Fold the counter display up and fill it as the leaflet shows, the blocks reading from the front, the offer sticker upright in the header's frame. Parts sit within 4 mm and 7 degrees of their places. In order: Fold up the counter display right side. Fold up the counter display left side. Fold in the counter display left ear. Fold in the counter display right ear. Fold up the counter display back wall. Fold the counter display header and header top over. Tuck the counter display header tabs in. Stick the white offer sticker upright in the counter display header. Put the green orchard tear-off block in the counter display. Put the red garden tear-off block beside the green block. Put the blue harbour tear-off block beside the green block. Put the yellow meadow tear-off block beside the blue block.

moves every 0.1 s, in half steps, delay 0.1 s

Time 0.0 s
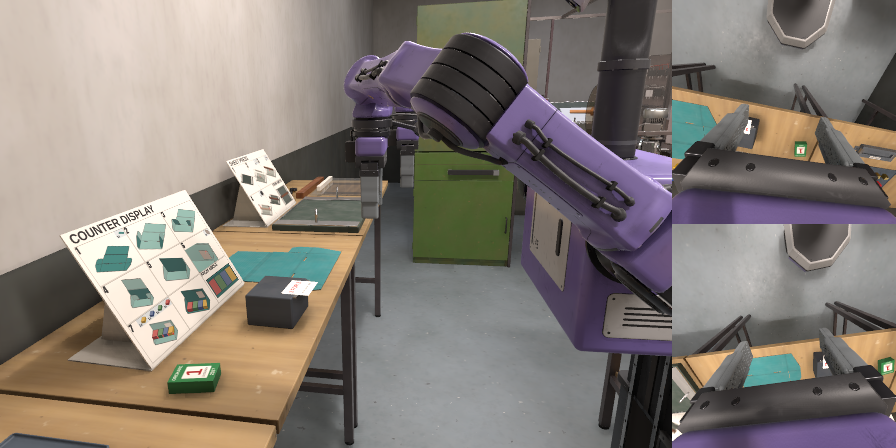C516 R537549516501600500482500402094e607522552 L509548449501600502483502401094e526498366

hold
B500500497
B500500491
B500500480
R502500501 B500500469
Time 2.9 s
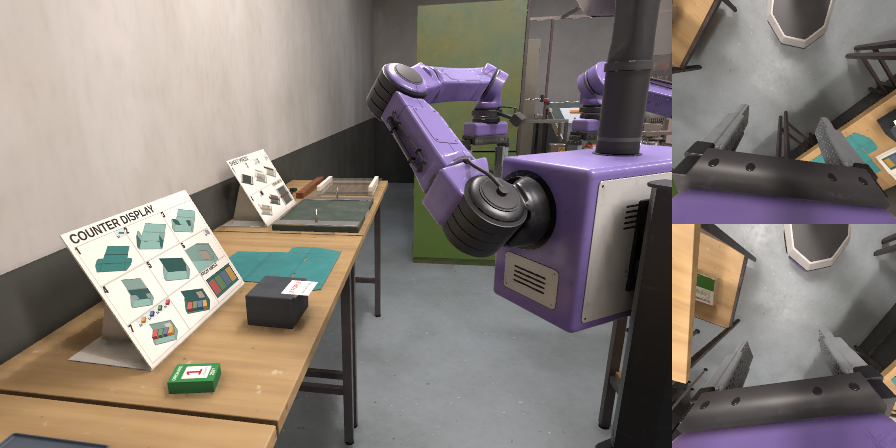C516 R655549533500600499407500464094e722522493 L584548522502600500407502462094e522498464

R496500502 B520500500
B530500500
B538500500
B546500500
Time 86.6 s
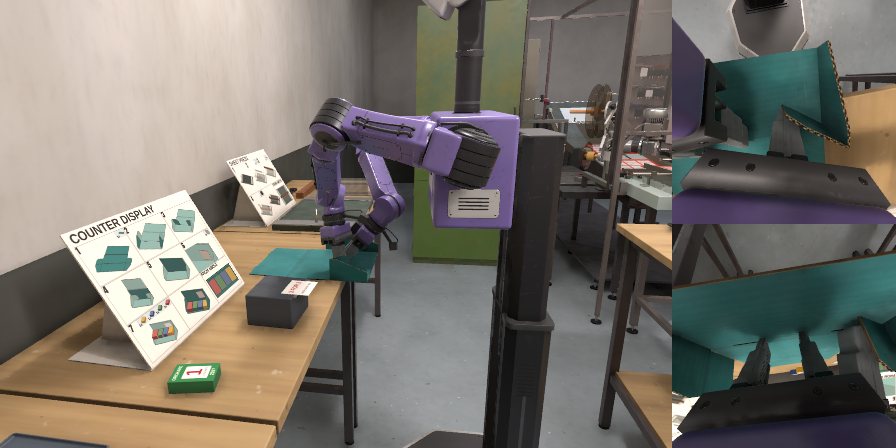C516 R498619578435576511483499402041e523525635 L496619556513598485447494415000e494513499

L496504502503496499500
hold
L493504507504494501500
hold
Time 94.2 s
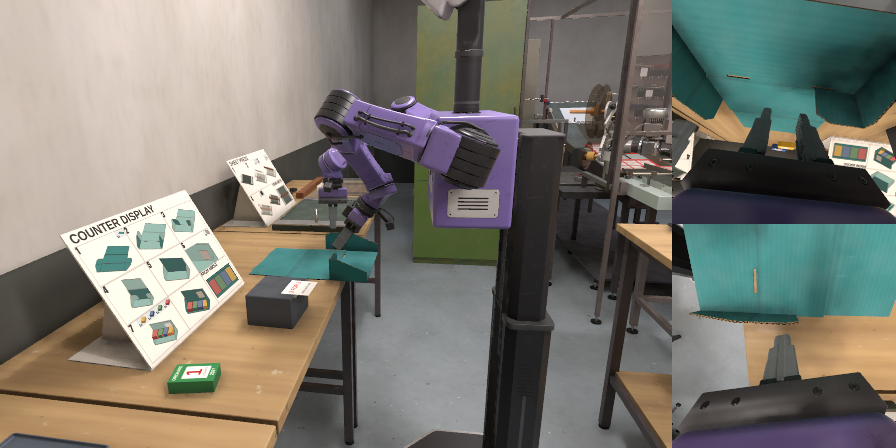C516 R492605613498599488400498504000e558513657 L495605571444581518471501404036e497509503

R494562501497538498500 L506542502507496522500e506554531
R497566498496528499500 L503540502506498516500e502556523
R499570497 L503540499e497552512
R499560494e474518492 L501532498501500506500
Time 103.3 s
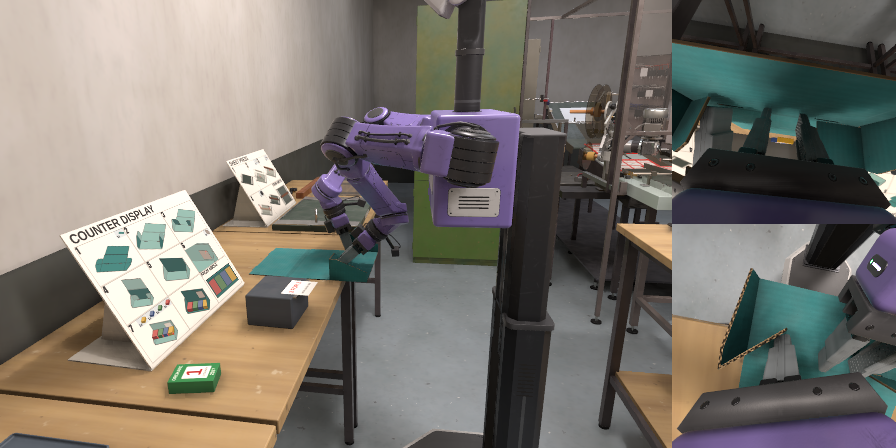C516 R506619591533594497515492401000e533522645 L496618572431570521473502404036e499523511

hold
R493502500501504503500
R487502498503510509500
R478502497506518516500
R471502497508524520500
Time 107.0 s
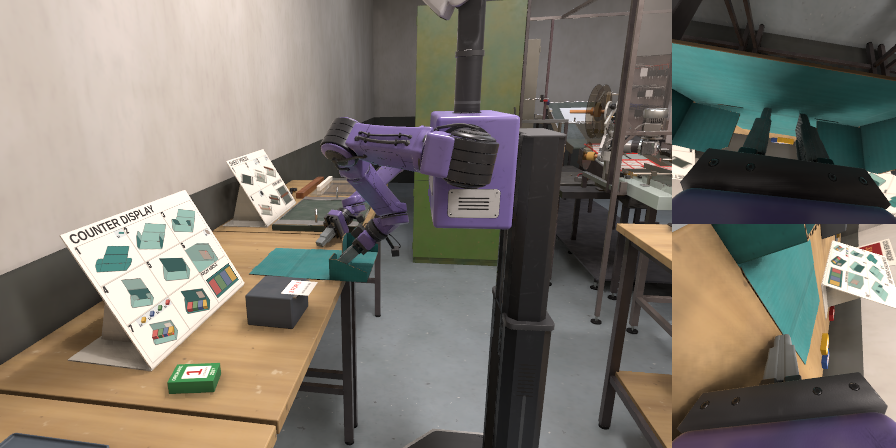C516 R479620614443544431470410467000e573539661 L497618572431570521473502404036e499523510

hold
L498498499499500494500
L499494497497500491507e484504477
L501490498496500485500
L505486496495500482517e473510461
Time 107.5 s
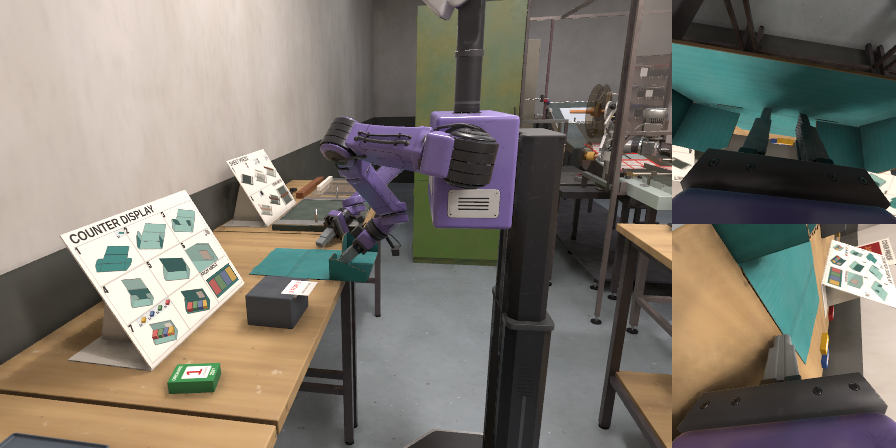C516 R479620614442544431471410467000e573539661 L497618572433571520473502404041e498523510

L512486496495498479500
L518490495495498479514
L526494498494498477500
L528496497494498477514
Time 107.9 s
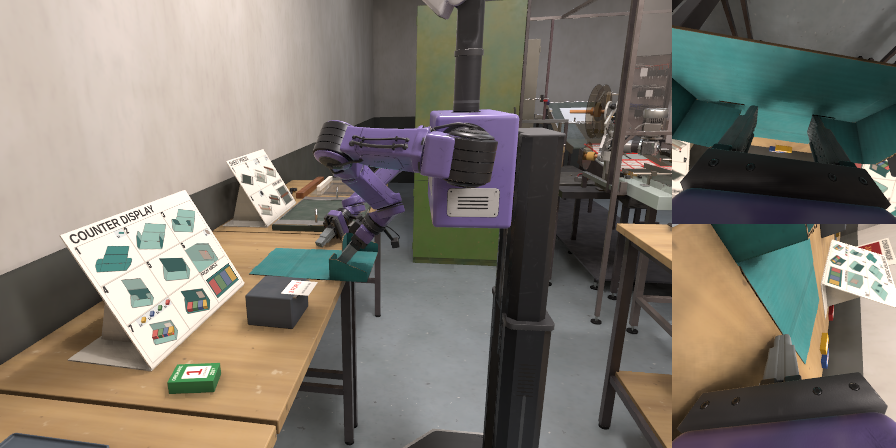C516 R479620614443544431471410467000e573539661 L498616571440578518474502404072e495524504

L533498498494498477500
R500500500 L536500497496496478508
L536502497496496478500
L533504498494496477500
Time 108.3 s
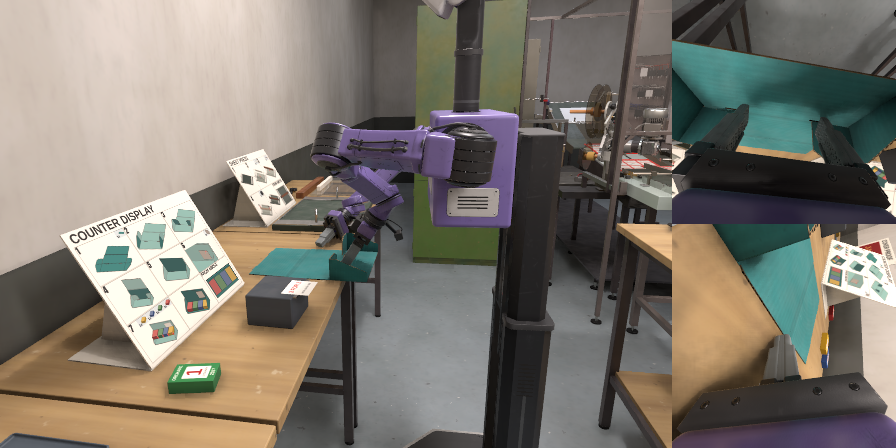C516 R479620614443544431470410467000e573539661 L503615571451586514475502403094e493525502

L532506500494498477500
L532508500494498477500
L530512498494498477500
L526514498496498478500
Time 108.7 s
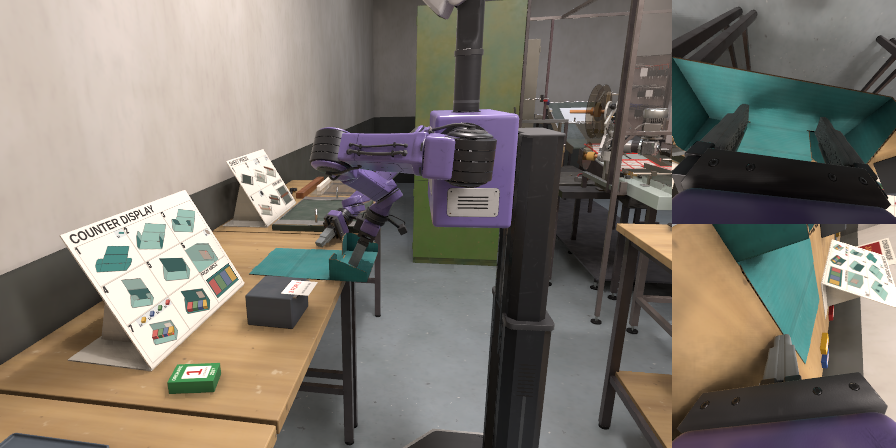C516 R479620614443544431470410467000e573539661 L508616571462592511477502403094e493528500

L517524499497498483500
L510534499498498489500
L503538499
L498536499499500497500
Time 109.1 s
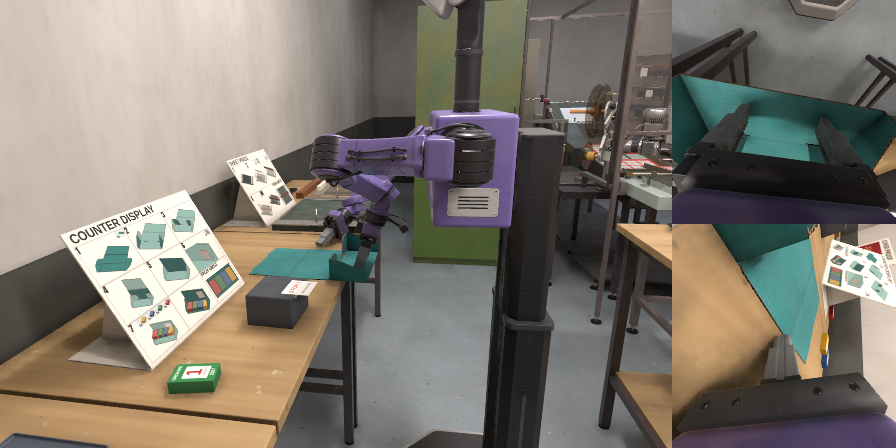C516 R479620614443544431470410467000e573539661 L511619571471595508478502402094e492531499

L498524499
hold
hold
L500502500
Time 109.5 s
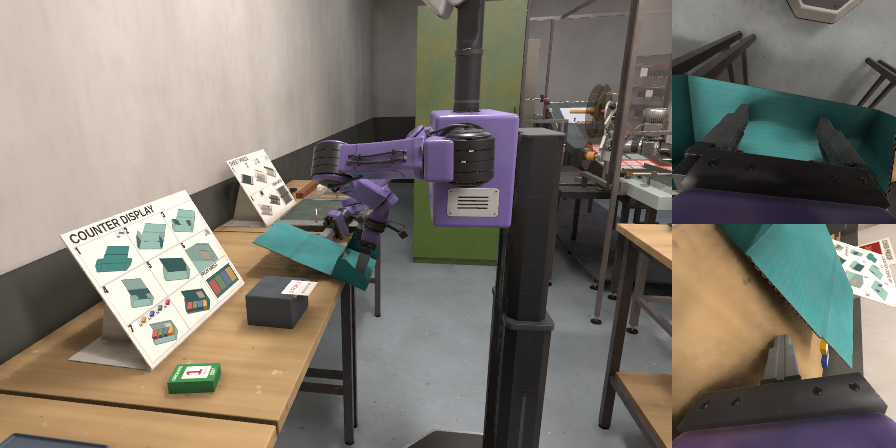C516 R479620614443544431470410467000e573539661 L511624571472596508478502402094e493534500

hold
hold
R499500494
R499500487
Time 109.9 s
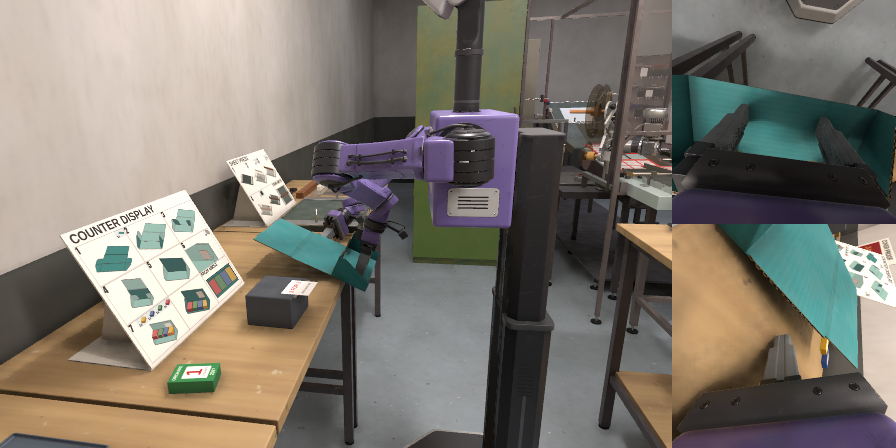C516 R479620614443544431470410467000e572539661 L511624570472596508478501402094e493534500

R500498476
R498498467
R497498462
R496498459
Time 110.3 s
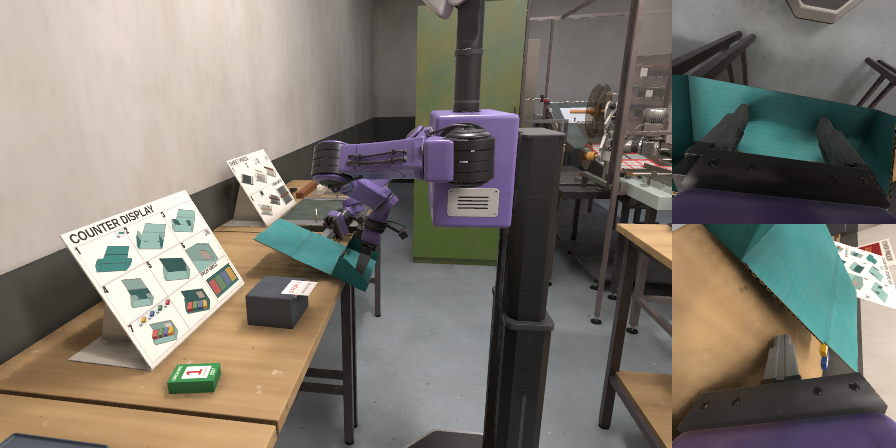C516 R479620611442544431471410467000e572539661 L511624571472596508478501402094e493534500

R496498463500502500500
R497498472
R498498482
hold
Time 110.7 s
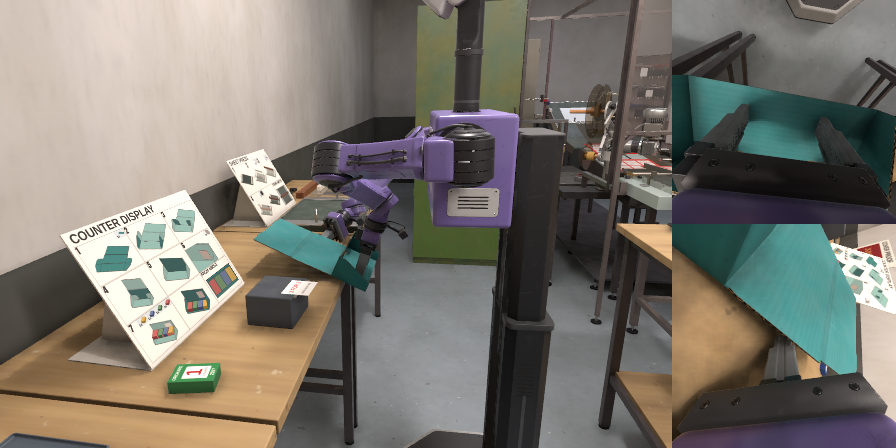C516 R478619606442544431470410467000e571539661 L511624571472596508478501402094e493534500

hold
hold
R500500500
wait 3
R501498498
hold
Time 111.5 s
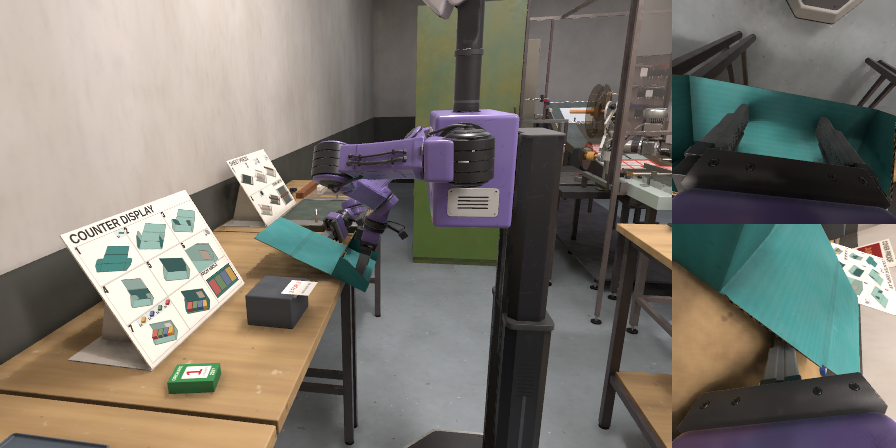C516 R478619604442544431470410468000e571540661 L511624571472596508478502402094e493534500

hold
R501500498
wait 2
L506492499
L512484496499500497500
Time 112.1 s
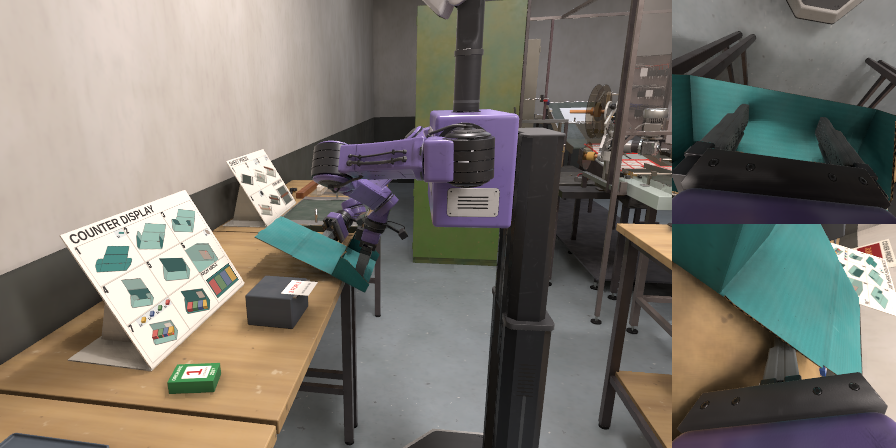C516 R478619604442544431470410468000e571539661 L511624571472596508478502402094e493534500

L531482494498500492500e497502493
L547490491497500486500
L564500487496500481500
L570510485496500481500
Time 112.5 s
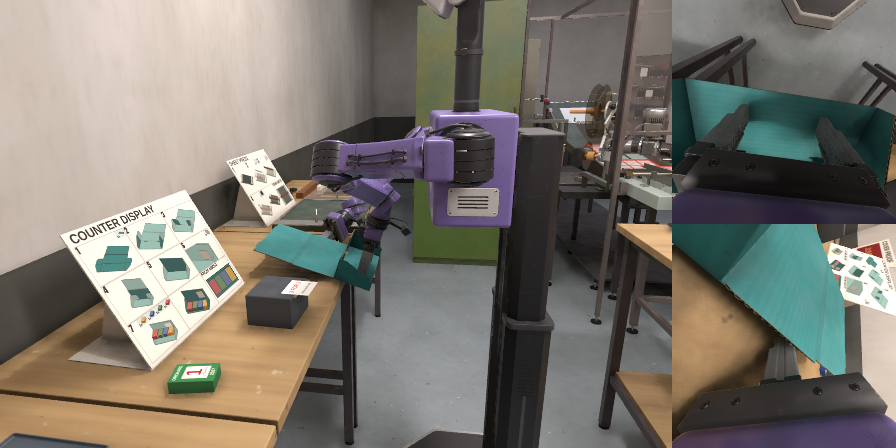C516 R478619604442544431470410468000e571539661 L515622570476597507478502402094e492534499

L559516487495500479500
L543520490496500478500
L521528495496500478500
L507536497495500479500
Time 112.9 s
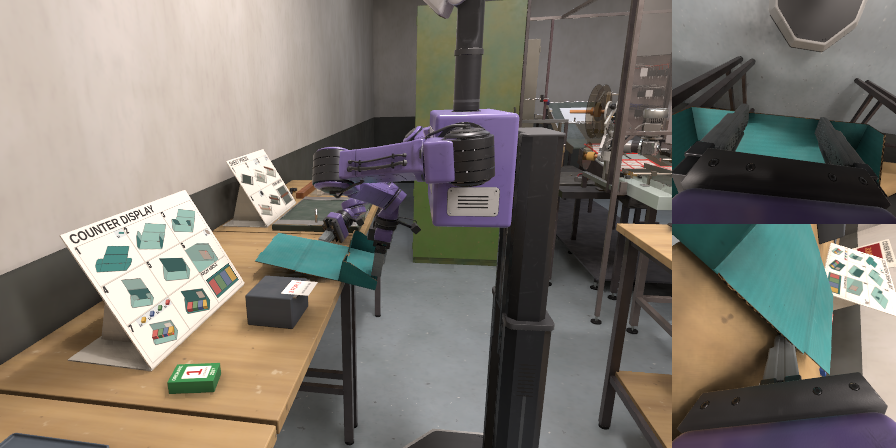C516 R478619604442544431470410468000e571539661 L524624568486599505478502402094e493538499

L497538501497500486500
L493532500
L494522501
hold
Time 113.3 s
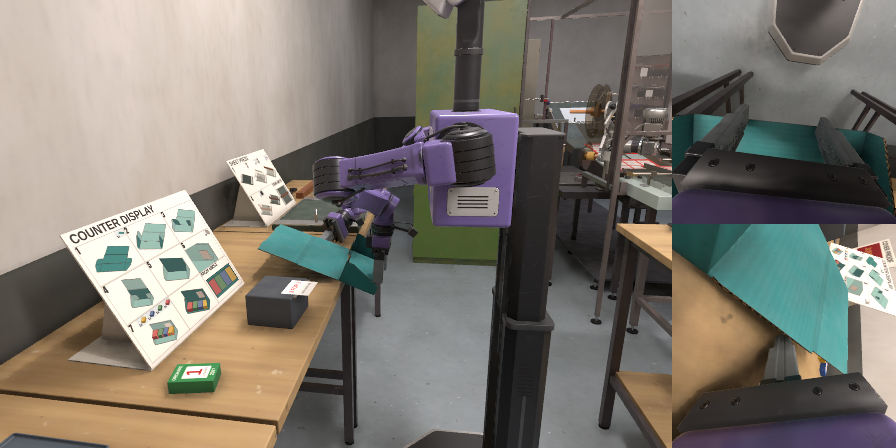C516 R478619604442544432470410468000e571539661 L525629568495600503479502402094e493543497

hold
hold
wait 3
L503498499
hold
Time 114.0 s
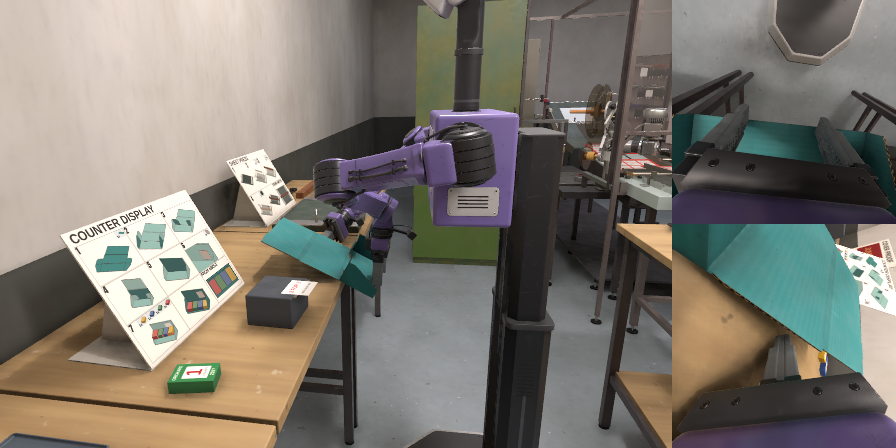C516 R478619604442544431470410468000e571539661 L524631568496600503479502402094e493544497

hold
hold
hold
L500498500
L498494499
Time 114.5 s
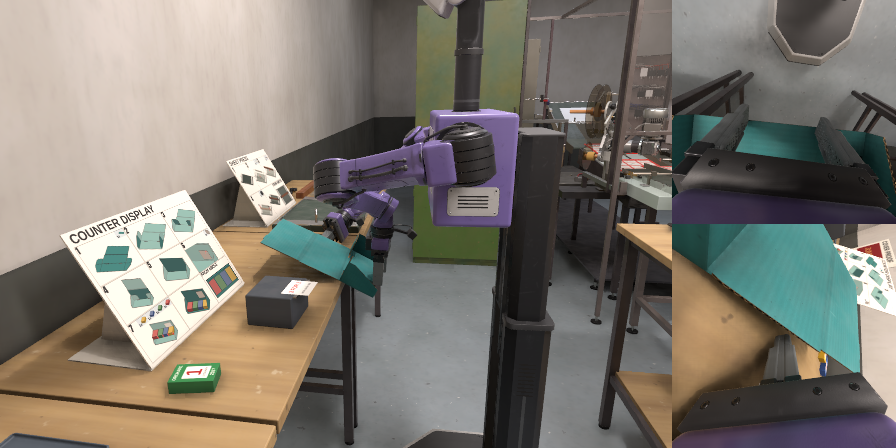C516 R478619604442544431470410468000e571539661 L525631568496600503479502402094e493544497

L498490499
L498486499
R499500497 L499486497
L501484498
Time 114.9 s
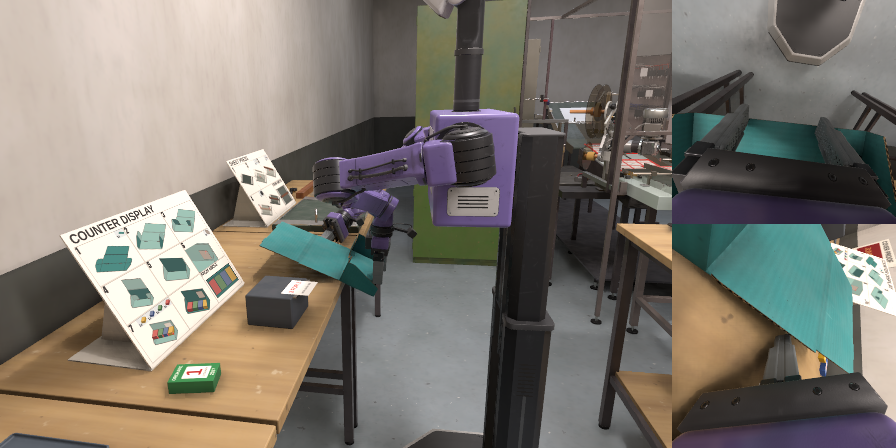C516 R478619604442544431470410468000e571539661 L524629568496600503479502402094e493543497

R498500496 L501484498
L500484500
R497500498 L498484499
L499484497
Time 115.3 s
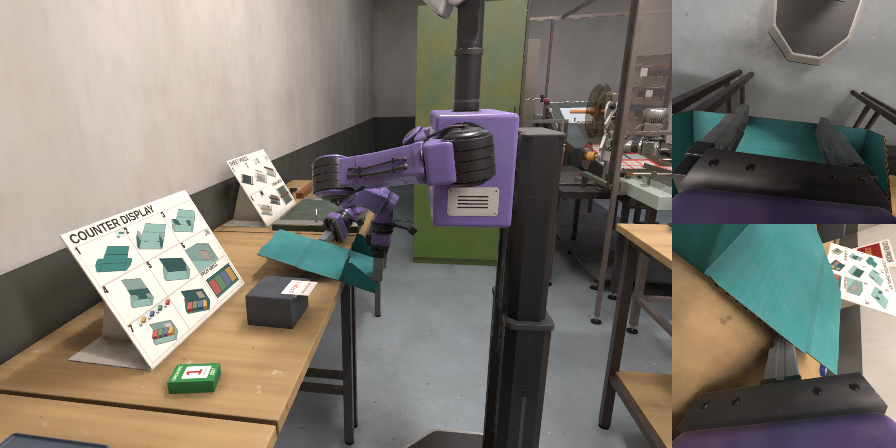C516 R478619603442544431470410468000e571539661 L525627567496600503479502402094e492541497

L499486497
R499500497 L499490497
L501494498
hold
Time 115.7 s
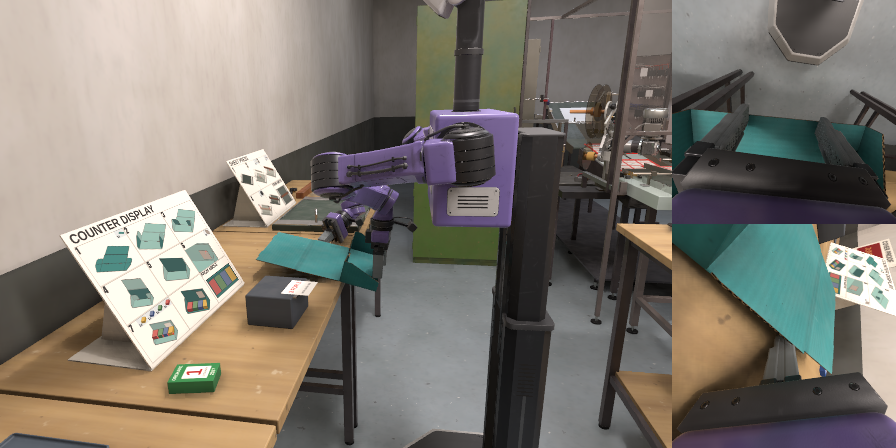C516 R478619603442544432470410468000e570540661 L524625567495600503479502402094e492540496

hold
hold
L501492498
L504486498
L512482496
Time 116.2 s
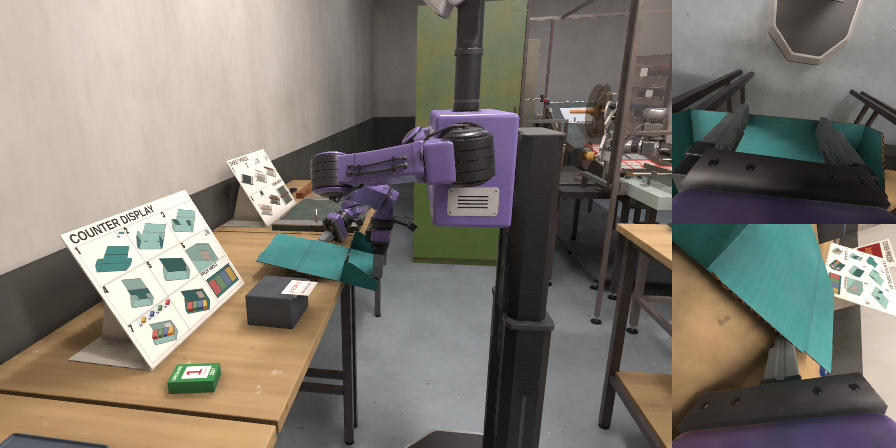C516 R478619603442544432470410468000e570540661 L525624567496600503479502402094e492539496

L522486493499500497500
L532492492
L537498491
L533508493500500500500
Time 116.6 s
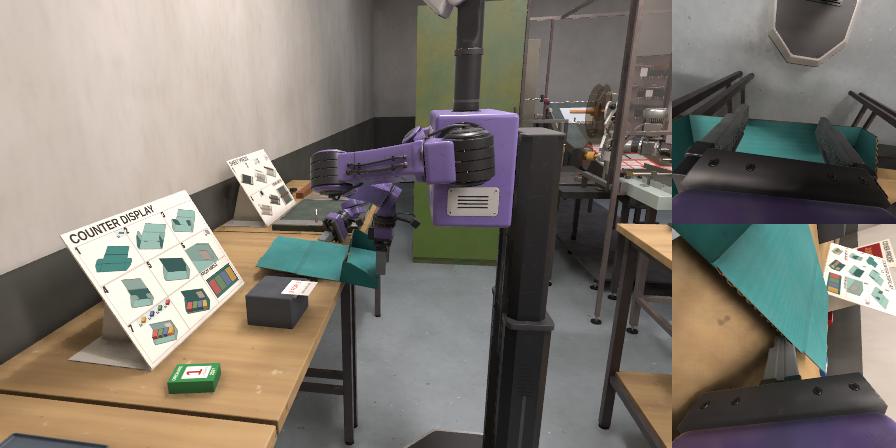C516 R478619603442544431470410468000e570540661 L527622566496600503479502402094e491538496

L526520493
L514530497
L504536498
L498534499e503526499
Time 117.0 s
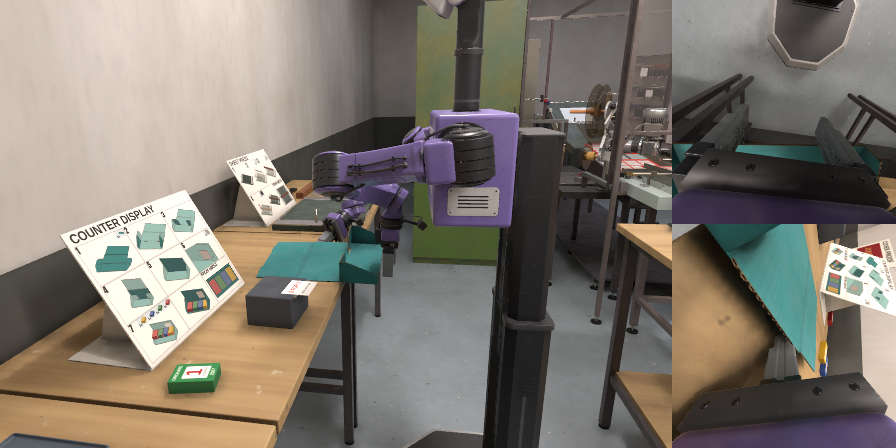C516 R478619603442544431470410468000e570540661 L532624565496600503479502402094e492540498

L494526498
L496516499
hold
hold
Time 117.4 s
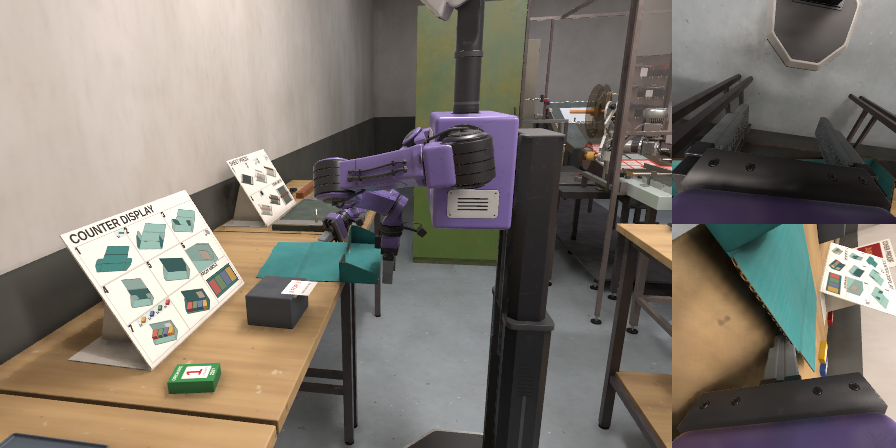C516 R478619603442544432470410468000e571540661 L531629565496600503479502402094e493543498

hold
L500500500
hold
L499494502
L497486501
L494478501501498498500
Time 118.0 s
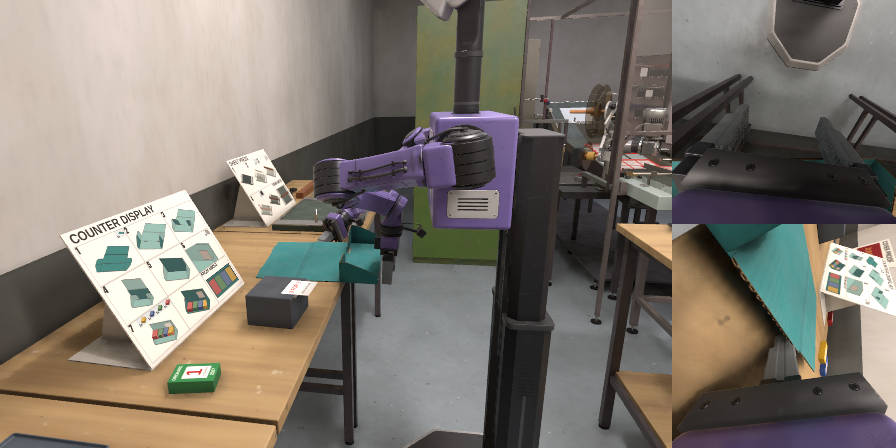C516 R478619603442544432470410468000e571540661 L531629565496600503479502402094e493544498

L493474500
L490472501499498497500
L487472501
R497500501 L484478502
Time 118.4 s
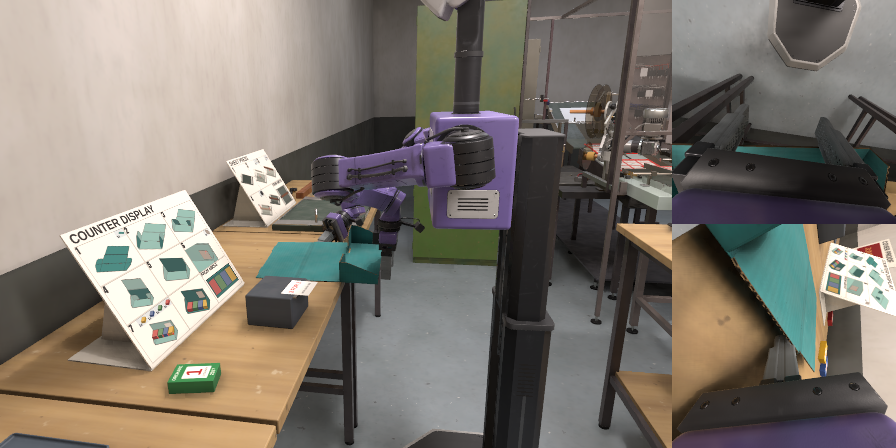C516 R478619603442544431470410468000e571540661 L530625565497600503480502402094e492542497

R492500502 L483486503
R483498503 L481494504
R477498506 L473498504
R469498506 L468500505
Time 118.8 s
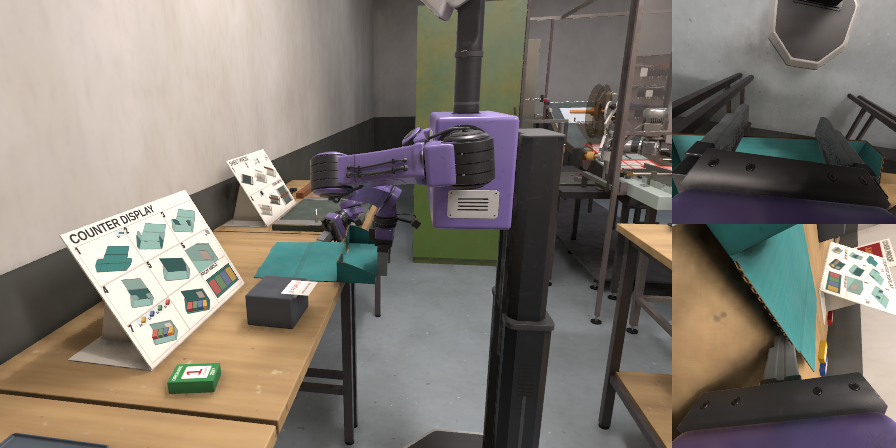C516 R476619604442544431470410468000e570540661 L527622566498600502480502402094e491540496

R467500507 L462500506
R462502506 L461500508
R461500508 L458500508
R459500507 L458500508
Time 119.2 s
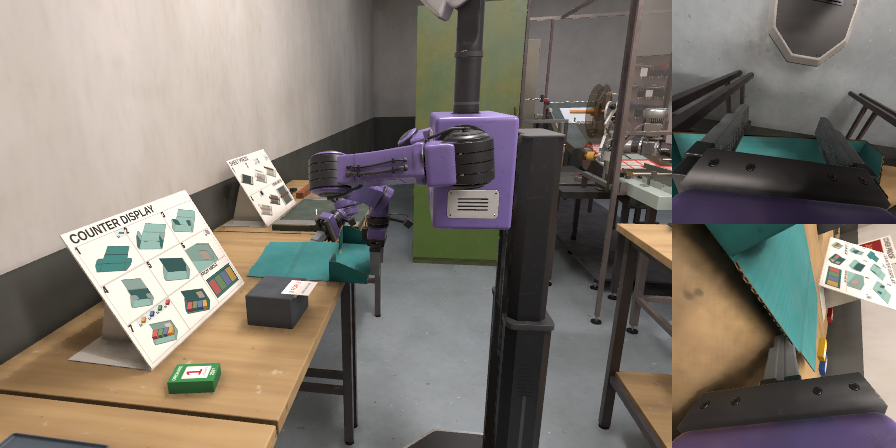C516 R471619605442544431470410468000e566541660 L521622567498600502480502402094e491539494

R460498509 L460496509
R460500509 L461494508
R461500508 L461490508
R461500508 L461488508
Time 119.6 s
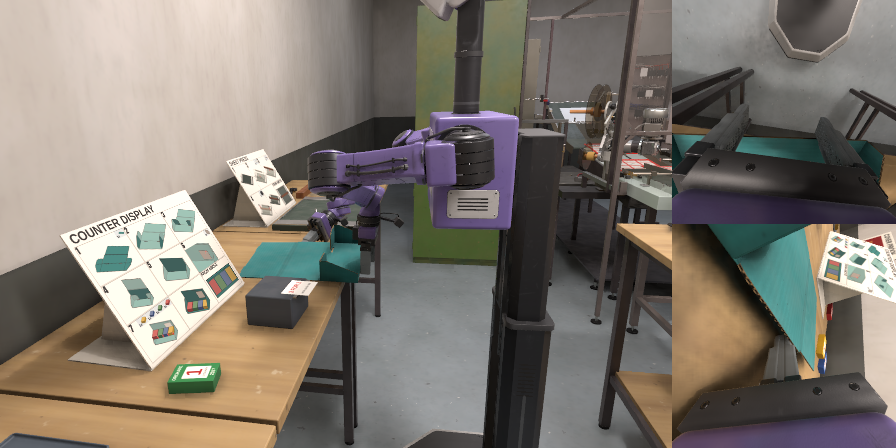C516 R464619606442544431470410468000e561542659 L515622568498600502480502402094e490538493

R461500508 L461490508
R461498508 L459492507
R461498508 L458496508
R459498507 L458498508
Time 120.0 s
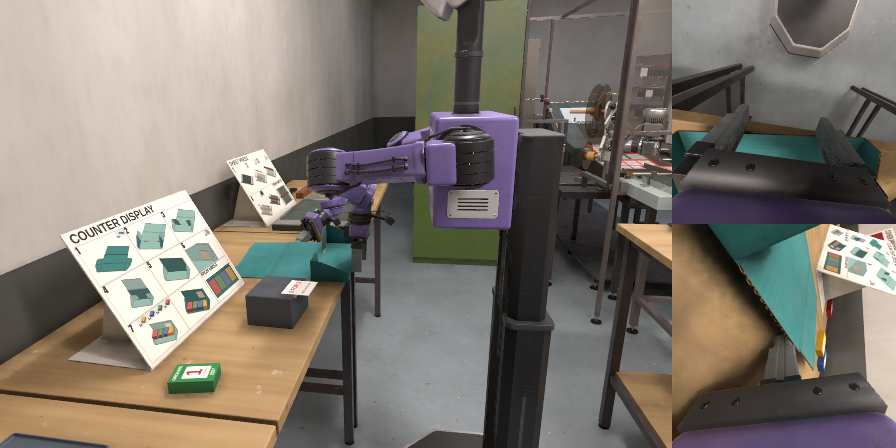C516 R458619607442544431470410468000e556543657 L509620570498600502480502402094e490537493

R459500507 L458500508
R459500507 L459500507
R461500508 L459500507
R462500506 L461500508
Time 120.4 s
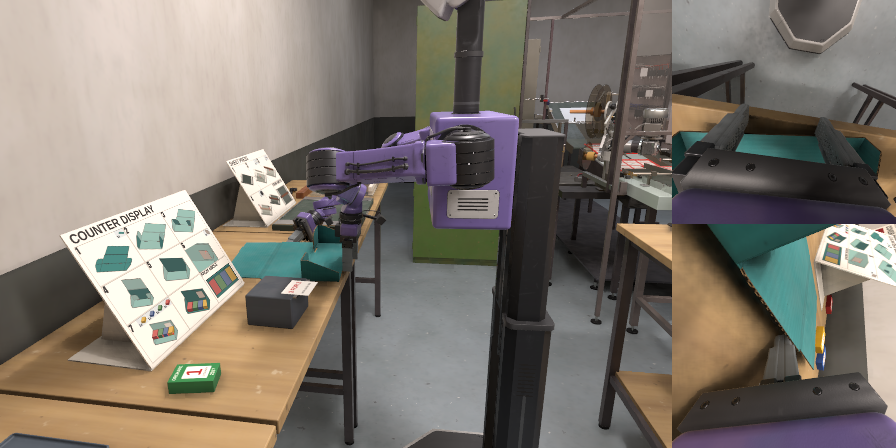C516 R452619609442544431470410468000e551544655 L502620571498600502480502402094e490537492

R464500507 L462500506
R468500508 L467500507
R474500507 L472500505
R482500505 L481500504
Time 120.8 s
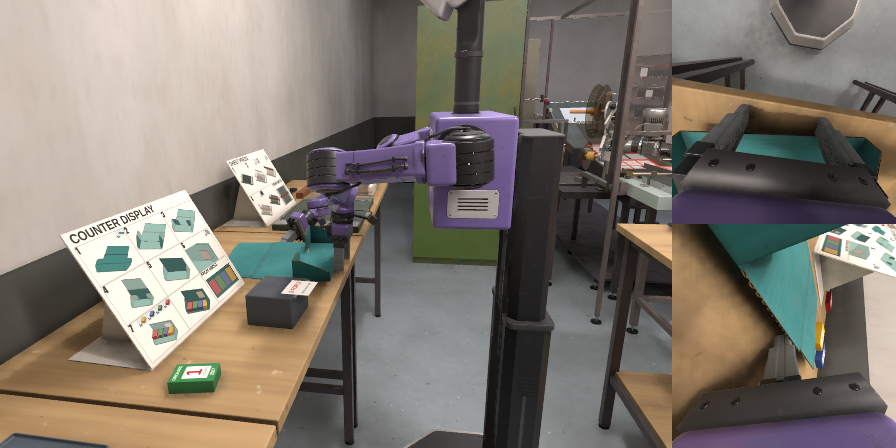C516 R447619609442544431470410468000e546545652 L497620572498600502480502402094e490537493

hold
hold
hold
hold
L506486499
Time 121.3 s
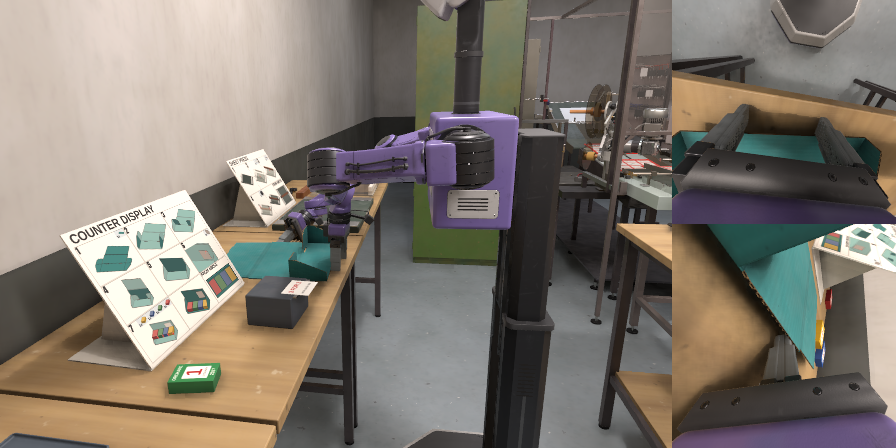C516 R444619610442544431470410468000e544545651 L494620573498600502480502402094e490537493

L508472498501500503497
L504460498502500511500
L494460498504498519496e497472493
Re501504498 L479460498505498528500
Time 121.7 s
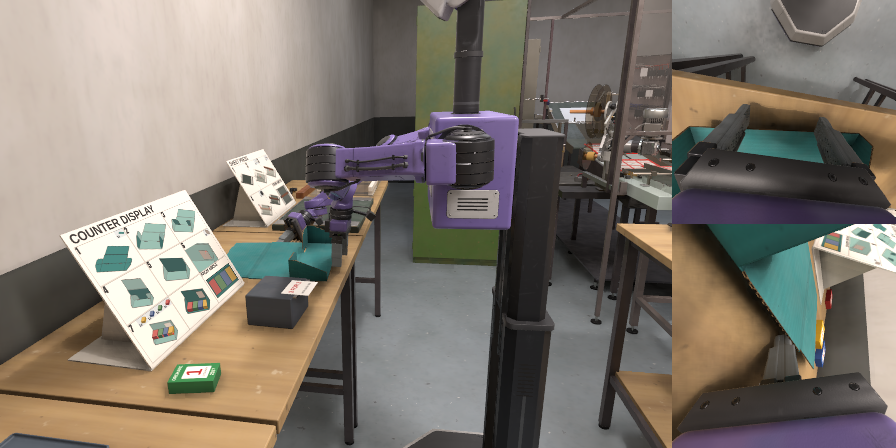C516 R444619610442544431470410468000e544545651 L495616572495600503480502402087e489535492

R498498499 L468464500507498533496
L461468500507498536500
L457472500507498536497
R500498500 L457478500507500536500
